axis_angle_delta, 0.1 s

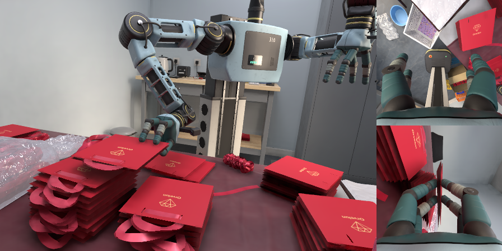R 359 -564 865, 67 -73 -11, 7 -8 99, 1, tips 19 -8 130, 19 9 131, -19 9 130, -19 -8 130. L 475 -14 1038, 0 0 -100, 0 -100 0, 112, tips 19 66 131, 19 -66 131, -19 -66 131, -19 66 131. Camera 893 -769 1057, -84 48 -25, 48 87 6

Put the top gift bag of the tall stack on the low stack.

right position: 2.0 2.0 0.1; rotation: -0.22 -0.16 0.96 1.6; gripper: 0.0; thumb: 0.0 1.3 -0.6; index: 0.0 -2.1 -1.1; middle: 0.0 -1.9 -1.0; ring: 0.0 1.7 -0.9
left rotation: -0.92 -0.25 -0.30 0.1
